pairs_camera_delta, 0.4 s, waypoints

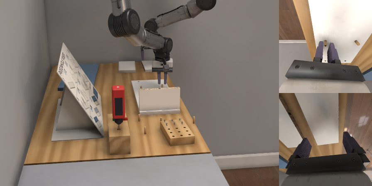R 70 -202 2287, 1 93 36, 99 -5 10, 94. L 107 -58 1944, 1 93 36, -100 -1 7, 16. Base. Camera 1477, -1 -93 -36

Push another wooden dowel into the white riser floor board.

L: position x=+0 y=+0 z=+0 rotation rx=+0.1 ry=+0.0 rz=+0.0 grip=-16 | base forward=+0 left=+0 turn_left=+0.0
